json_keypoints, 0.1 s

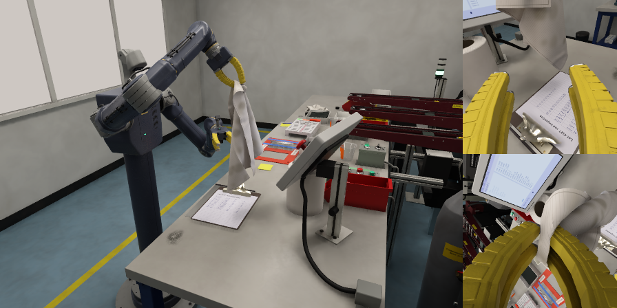R 628 -160 1437, 64 2 -76, -75 -20 -63, 1. L 501 21 1108, 60 -78 -17, -79 -61 0, 71. Camera 973 -1339 1661, -29 88 -38, 95 31 -3
{"right": {"points": [551.1, -162.7, 1528.9, 636.3, -157.7, 1443.9, 620.5, -162.0, 1430.4]}, "left": {"points": [429.2, 114.2, 1128.5, 465.2, -7.4, 1108.2, 537.6, 48.6, 1107.8]}}

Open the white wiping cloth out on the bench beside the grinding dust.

{"right": {"points": [555.3, -165.0, 1528.9, 640.3, -161.0, 1443.7, 624.6, -163.2, 1430.5]}, "left": {"points": [429.2, 114.1, 1128.5, 465.6, -7.1, 1108.2, 537.2, 48.2, 1107.8]}}
